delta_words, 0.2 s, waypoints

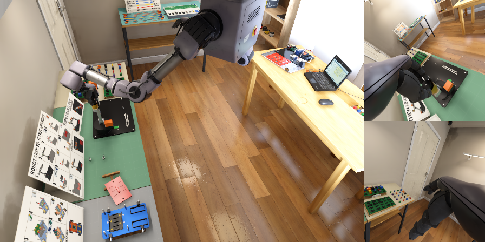R -16 700 1579, -51 86 2, -62 -38 69, 96, tips 15 -12 123, 26 105 124, 5 106 125, -16 106 122, -40 102 103. L -473 838 1038, 0 100 -2, -10 -2 -99, 22, tips 15 -29 124, 22 -66 125, 5 -65 125, -12 -60 122, -31 -61 109. Base. Camera 1947, 0 69 73, 100 0 0

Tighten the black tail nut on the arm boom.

R down 1 L right 1 down 1 away 1 ccw 29 open 9t500506500i501495500m500495500r499492500l499493500 B500500500
